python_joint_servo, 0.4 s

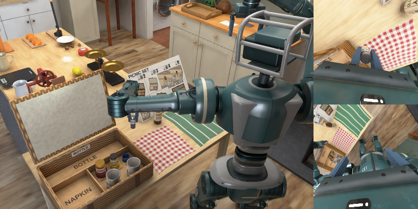R joints 143 7 -81 72 -40 115 -99, 288 15 636, 0 0 -100, 0 -100 0, 110. L joints 95 97 -114 106 84 -72 5, 314 508 138, -1 0 -100, -9 -100 0, 27. Torso joints 458. Base. Camera -848 415 1102, 80 -2 -60, -2 -100 1
right.servo_j([2.491, 0.117, -1.412, 1.251, -0.701, 2.011, -1.722])
right.gripper.move(0.110)
left.servo_j([1.658, 1.687, -1.996, 1.848, 1.463, -1.257, 0.094])
left.gripper.move(0.027)
torso.move(0.458)
base.move(0.000, 0.000, 0.000)

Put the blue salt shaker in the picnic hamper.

right.servo_j([2.493, 0.116, -1.411, 1.247, -0.700, 2.014, -1.723])
left.servo_j([1.670, 2.009, -1.880, 1.966, 1.435, -1.443, -0.143])
left.gripper.move(0.018)
torso.move(0.457)
